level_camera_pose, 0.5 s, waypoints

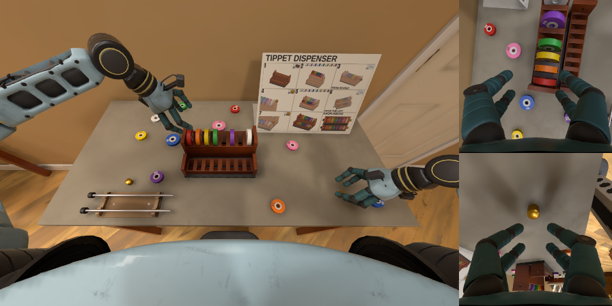R 372 485 163, -40 91 15, -35 0 -94, 35, tips 19 -26 131, 19 25 131, -19 26 131, -19 -26 131. L -145 355 355, 39 91 16, 12 12 -98, 69, tips 19 43 131, 19 -43 131, -19 -43 131, -19 43 131. Base. Head 0 58. Camera 541, 0 85 53, 100 0 0
R593621291460591515465500406035t500500500i500500500m500500500r500500500 L464589339539591516512512402069t500500500i500500500m500500500r500500500 B500500500 E500500

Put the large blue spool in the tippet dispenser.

R593621291461591515465500406035 L441607348582550529531505405069
